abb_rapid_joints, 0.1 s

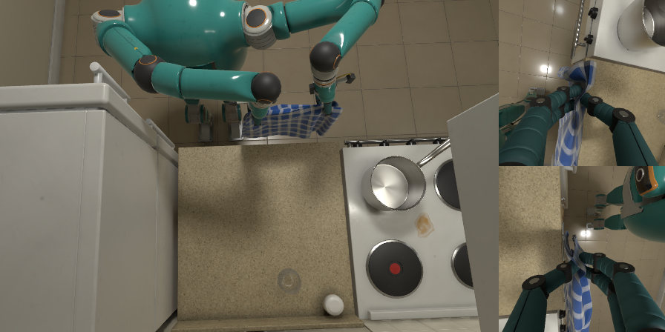R joints 144 3 -76 50 -54 105 77, 330 204 221, -14 -11 -98, -99 -8 15, 0, tips 0 -10 144, 12 4 144, -12 2 146. L joints 108 119 -59 127 -72 103 44, 328 423 217, 19 20 -96, 97 12 22, 0, tips 0 5 144, 12 -7 147, -12 -13 145. Torso joints 442. Camera 684 184 1152, -19 0 -98, 4 100 -1
T_ROB_R: MoveAbsJ [143.5,2.6,-76.2,49.9,-53.6,105.3,77.0], vmax, fine, tool0;
T_ROB_R: g_MoveTo 0.0;
T_ROB_R: Set_thumb [0.0,-10.4,143.5];
T_ROB_R: Set_index [11.5,3.9,143.6];
T_ROB_R: Set_middle [-11.5,2.2,145.8];
T_ROB_L: MoveAbsJ [108.2,118.9,-59.0,127.3,-72.0,103.2,44.1], vmax, fine, tool0;
T_ROB_L: g_MoveTo 0.0;
T_ROB_L: Set_thumb [0.0,4.8,144.2];
T_ROB_L: Set_index [11.5,-7.3,147.0];
T_ROB_L: Set_middle [-11.5,-12.9,144.8];
Set_torso [441.8];

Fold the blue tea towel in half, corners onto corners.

T_ROB_R: MoveAbsJ [142.8,3.4,-76.0,51.7,-53.6,104.4,77.2], vmax, fine, tool0;
T_ROB_R: Set_thumb [0.0,13.2,130.3];
T_ROB_R: Set_index [11.5,-11.0,135.5];
T_ROB_R: Set_middle [-11.5,-18.6,134.5];
T_ROB_L: MoveAbsJ [107.8,119.4,-59.3,127.9,-71.9,103.2,44.7], vmax, fine, tool0;
T_ROB_L: Set_thumb [0.0,-20.4,127.7];
T_ROB_L: Set_index [11.5,17.2,134.1];
T_ROB_L: Set_middle [-11.5,3.0,138.0];
